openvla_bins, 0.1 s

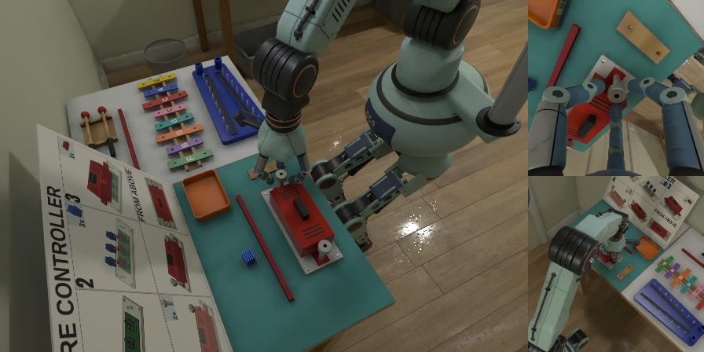R 35 -5 681, 2 59 81, 85 -43 30, 35, tips 0 -25 146, 22 13 147, -22 13 146. Camera 1420, -1 -59 -81

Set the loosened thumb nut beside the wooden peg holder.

128 128 128 128 133 135 62 128 128 128 128 128 128 128 128 128
